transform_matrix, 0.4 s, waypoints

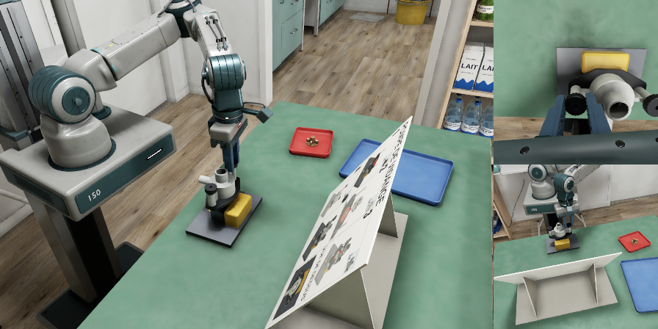R 417 154 133, 0 0 -100, 26 -97 0, 25. Camera 891 -442 674, -48 66 -59, 83 56 -4
matrix: 0.966 0.259 -0.002 0.417 0.259 -0.966 -0.001 0.154 -0.003 0.000 -1.000 0.133; gripper: 0.025

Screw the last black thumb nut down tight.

matrix: 0.998 0.069 -0.002 0.417 0.069 -0.998 -0.001 0.154 -0.002 0.001 -1.000 0.133; gripper: 0.000
